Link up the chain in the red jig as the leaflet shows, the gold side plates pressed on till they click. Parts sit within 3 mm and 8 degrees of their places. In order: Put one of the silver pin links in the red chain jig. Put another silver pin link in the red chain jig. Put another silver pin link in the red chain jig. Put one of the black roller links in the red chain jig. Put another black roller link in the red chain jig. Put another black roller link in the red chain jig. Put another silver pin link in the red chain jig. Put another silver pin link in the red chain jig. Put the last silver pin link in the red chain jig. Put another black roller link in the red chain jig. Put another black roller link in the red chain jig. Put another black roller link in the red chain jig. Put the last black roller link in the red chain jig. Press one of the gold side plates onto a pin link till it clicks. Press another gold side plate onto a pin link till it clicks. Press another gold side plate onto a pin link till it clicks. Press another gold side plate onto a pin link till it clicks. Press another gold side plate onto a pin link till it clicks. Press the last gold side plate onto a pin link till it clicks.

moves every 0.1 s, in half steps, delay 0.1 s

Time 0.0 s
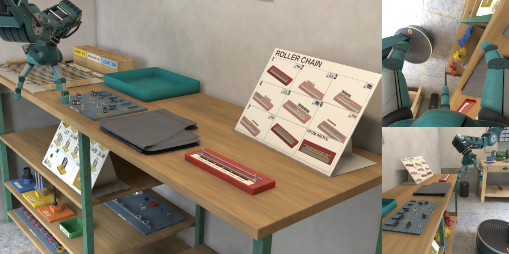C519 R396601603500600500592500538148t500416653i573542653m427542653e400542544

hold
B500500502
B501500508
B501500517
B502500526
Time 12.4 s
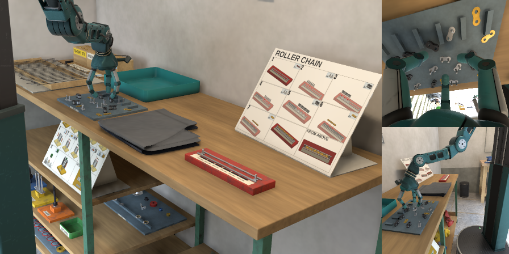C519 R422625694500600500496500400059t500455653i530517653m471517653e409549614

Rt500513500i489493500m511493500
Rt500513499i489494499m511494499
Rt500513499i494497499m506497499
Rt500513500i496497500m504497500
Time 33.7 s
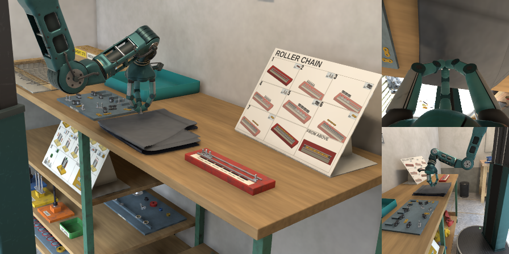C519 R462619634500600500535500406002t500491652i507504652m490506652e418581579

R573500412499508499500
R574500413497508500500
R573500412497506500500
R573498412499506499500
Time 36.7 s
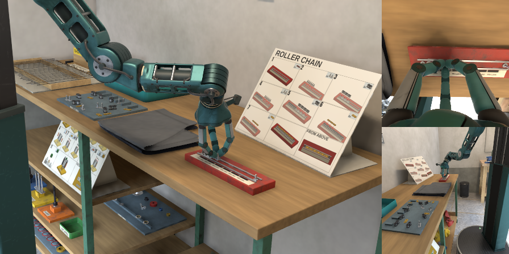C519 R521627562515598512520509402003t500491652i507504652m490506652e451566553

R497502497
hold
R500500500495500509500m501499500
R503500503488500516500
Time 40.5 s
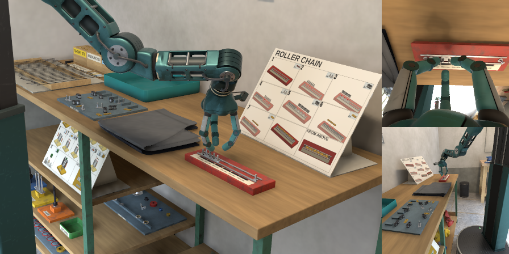C519 R520621564500600500520500402026t500479653i518510653m482511653e458561557

R427492577500494500500t500501499i499499499m502499499
R420496581500494500500t500508497i490494495m510494495
R421498583501494501500t500496503i505503504m495503504
R421498583501494501500t500502499i497498499m503498499
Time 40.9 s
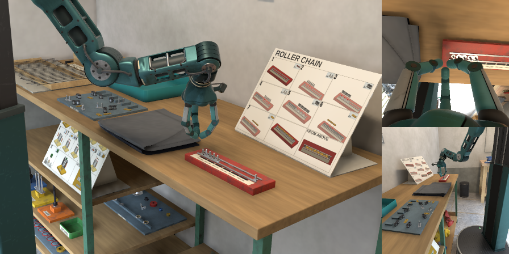C519 R505620578501600499524499403010t500485650i511506649m490506649e444572564

R421498583501494501500t500510495i488493493m513493492
R421500583501494501500t500498501i504502502m496502502
R421500583501494501500
R421500583500494500500
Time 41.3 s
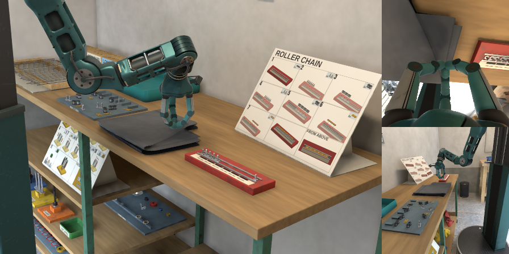C519 R489619596501600500528500404000t500490649i507504648m494504648e430579570

R423500581500492500500i504502502
R423500581501492501500
R421502580501494501500
R423502581501494501500
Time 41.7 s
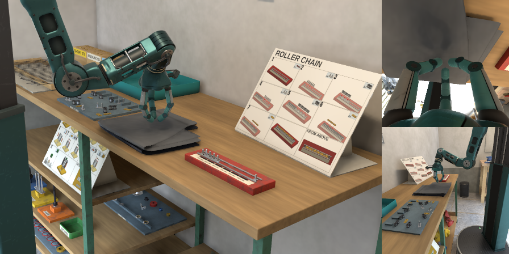C519 R472619613501600499533499406016t500483652i514508652m486508652e420582573

R423500581501494501500
R421500583501494501500
R421502583501494501500
R423504581501494501500
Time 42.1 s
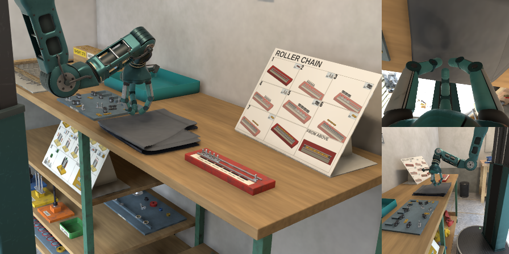C519 R456619630500600499537499407016t500483652i514508652m486508652e413583576

R423502581501494501500
R421502583503494500500
R421502583503494500500
R421502583501494501500
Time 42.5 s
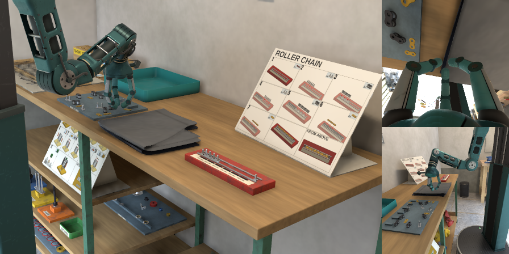C519 R439620647500600499541499409016t500483652i514508652m486508652e410583580

R424502582501494501500
R424504582500494500500
R423504581500494500500
R421504583503494500500
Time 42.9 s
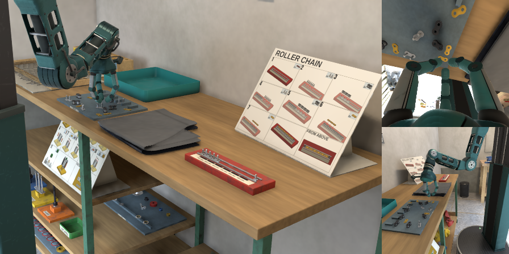C519 R423621664500600499545499411016t500483652i514508652m486508652e408581590

R421504583503494500500
R423504581501492501500
R423504581501492501500
R424506582501494501500
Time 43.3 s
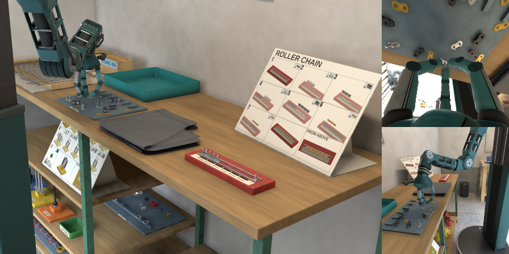C519 R406622681500600499549499413016t500483652i514508652m486508652e405576602

R424506582501494501500
R434506572503494500500
R445508558503496500500
R464508540
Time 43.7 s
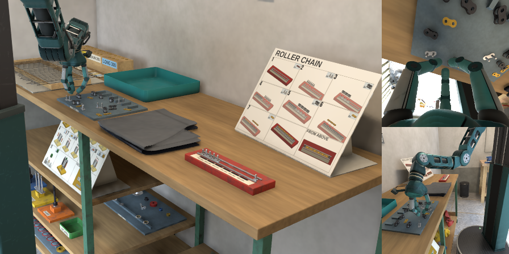C519 R390623698500600499553499415016t500483652i514508652m486508652e400567617

R479506525501498501500
hold
hold
hold
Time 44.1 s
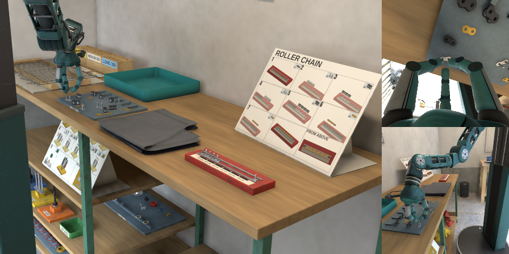C519 R385625704500600499555499416016t500483652i514508652m486508652e397562624

R500500500
hold
hold
hold
R501514501
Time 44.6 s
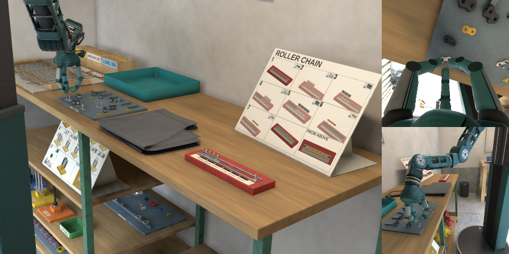C519 R385625704500600500554500416016t500483652i514508652m486508652e397562623

R500528500
R500530500
R499522501
R499514501
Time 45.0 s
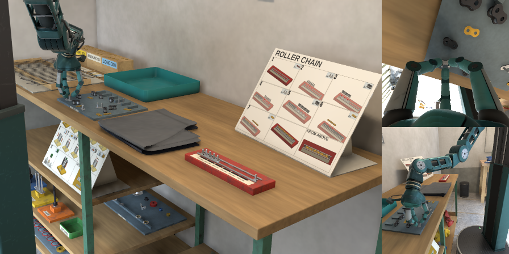C519 R385630704500600500554500416016t500483652i514508652m486508652e397561624

hold
R500502500
hold
Rt500504500i496498500m504498500
hold
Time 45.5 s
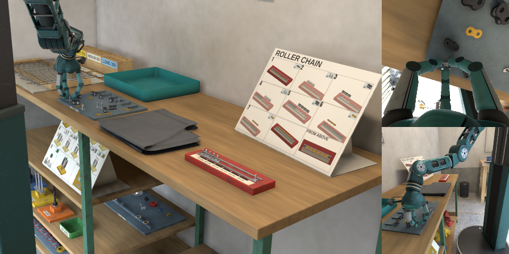C519 R385631704500600500554500416016t500483652i514508652m486508652e397561625

Rt500504500
Rt500504500i496498500m504498500
Rt500504500i496498500m504498500
Rt500504500i496498500m504498500
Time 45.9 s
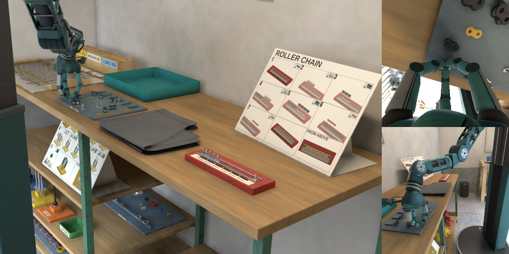C519 R385631704500600500554500416007t500488652i510506652m490506653e397561625

Rt500499500i496497500m499500500
Rt500501500i499499500m502499499
Rt500501499i500500499m503498498
Rt500502499
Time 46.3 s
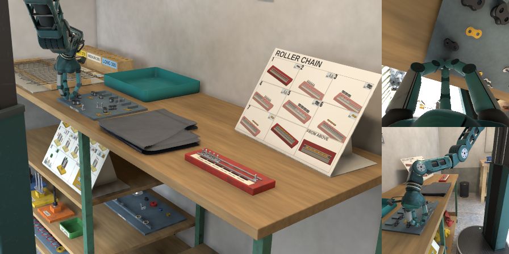C519 R385631704500600500554500416004t500489653i507504652m491505653e397561625

hold
R501496499t500503499i498499499m504497498
R501486499m505497498
R501474499
R501464499
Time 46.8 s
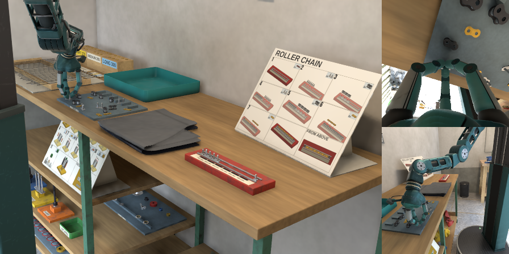C519 R385629704500600500555500416003t500490652i507504652m491505653e397561624

R512466490m504497497
R532476472500502500500
R554486452500504500500
R573490437500504500500
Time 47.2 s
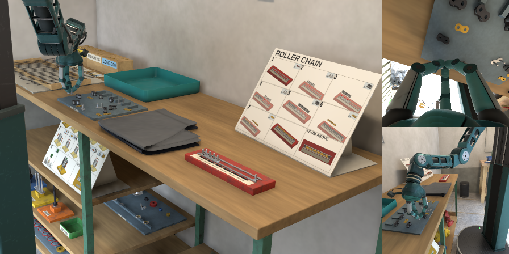C519 R389623700500600500554500416002t500490653i506504652m491505653e399565620

R582492429499504499500
R583494424499506499500m504496498
R582494426499506499500
R583496427497506500500i499500500m504496498
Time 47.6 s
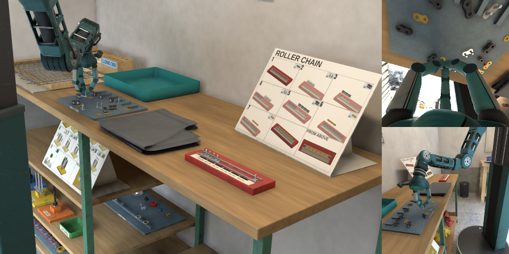C519 R406621685500600501551501414002t500490653i506504652m491505653e405574607

R583496427499504501500m504496498
R583498424500504500500m504496498
R583498424499504499500m504496498
R580496425497506500500t500503498m504496497
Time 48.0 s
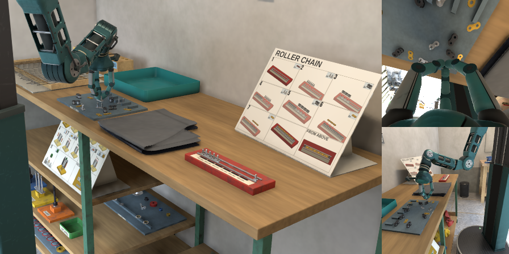C519 R423621670500600501548501412002t500490653i507504652m491505653e409579595

R580496425497506500500m504496497
R580496425499506499500m504496497
R580498425499504499500m504496498
R580498422499504499500m504496498
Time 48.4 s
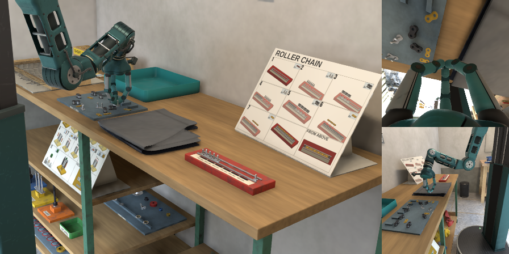C519 R440620654500600501544501410002t500490652i507504652m491505653e412581586

R579500420499504499500m504496498
R577500422499506499500m504496498
R576500420499506501500m504496498
R576498420499506501500m504496497
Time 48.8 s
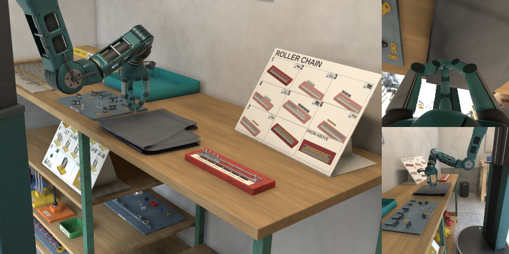C519 R457619637500600501541501409002t500490652i507504652m491505653e416582580

R576498420499504499500m504496497
R574498419499504499500m504496497
R576498418499506499500i500499500m504496498
R574500416497506500500m504496498
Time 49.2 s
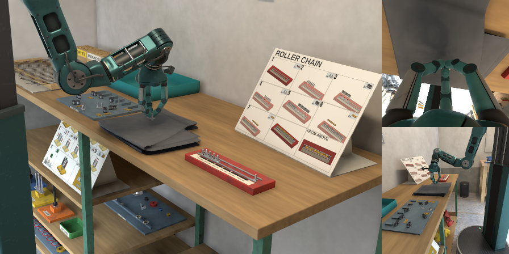C519 R473619620500600501538501407002t500490652i507504652m492505653e421581577

R573500418497504500500m504496498
R572500416499504499500m504496497
R572498416499506499500m504496497
R570498415499506499500m504496497
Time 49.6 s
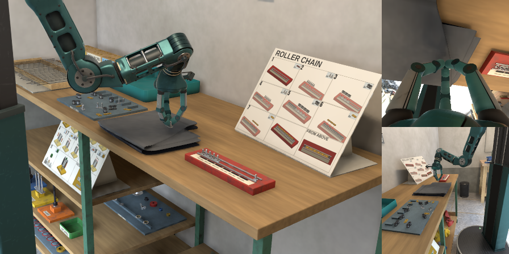C519 R488619603500600501534501406002t500490652i507504652m492505653e430578573

R571500413499506499500m504496497
R571502413m504496498
R570502415500504500500m504496498
R569500413500506500500m504496498
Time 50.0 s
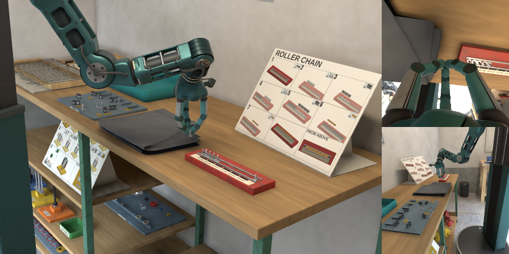C519 R503619585500600501531501405002t500490652i507504652m491505653e442573567

R569502413499506499500m504496497
R570502412499504499500m504496497
R563504419499504499500m504496497
R556506429499506499500m504496497
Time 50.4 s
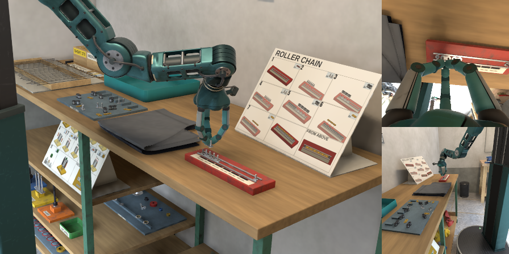C519 R518620566500600501527501404002t500490652i507504652m491505653e455564559

R541508448m504496498
R526504467m504496498
R511504483m504496498
Rm504496497
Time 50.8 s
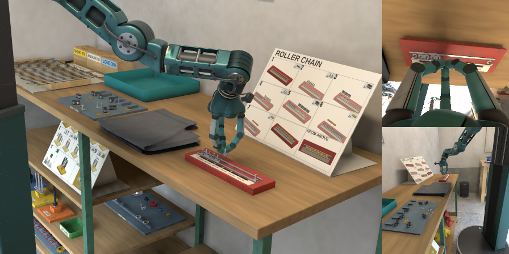C519 R525621556500600500525500403002t500490652i507504652m491505653e466552552

Rm504496497
Rt500503499m504496497
Rm504496497
Rm504496498
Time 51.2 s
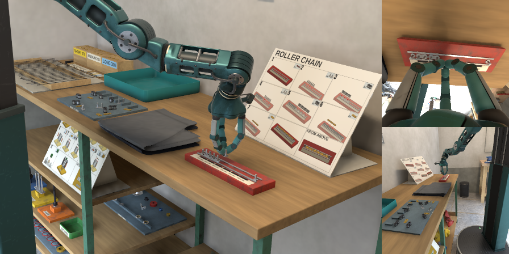C519 R525621556500600500525500403002t500490652i507504652m491505653e466551552

Rm504496498
Rm504496498
Rm504496498
Rm504496498
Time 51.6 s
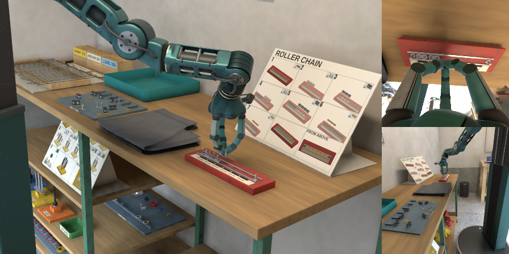C519 R525621556500600500525500403002t500490652i507504652m491505653e466551552

Rm504496498
R500504500504500496500t500502499i500499500m504496498
R499512499510496487500i501500500m503497498
R497520497514496483500i501500500m503497498
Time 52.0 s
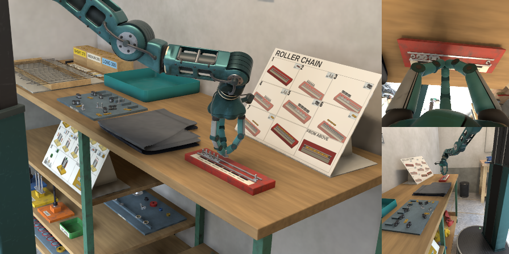C519 R526622556502600502526501403003t500490652i507504652m491505653e466551552

R494522497516496480500i501500500m503497498
R496520496514498483500t500501499m503498498
R496518499
R500510500
